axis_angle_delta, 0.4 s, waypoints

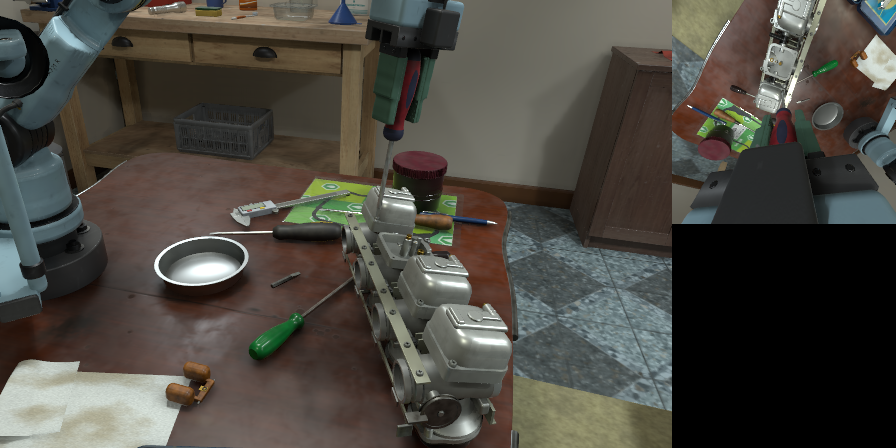R 392 -284 260, -13 2 -99, -98 -13 12, 31. Camera 26 -741 424, 47 74 -48, 85 -52 3

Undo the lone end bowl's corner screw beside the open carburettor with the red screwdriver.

position: 0.0 0.0 -0.2; rotation: 0.12 -0.01 0.99 55.5; gripper: 2.2
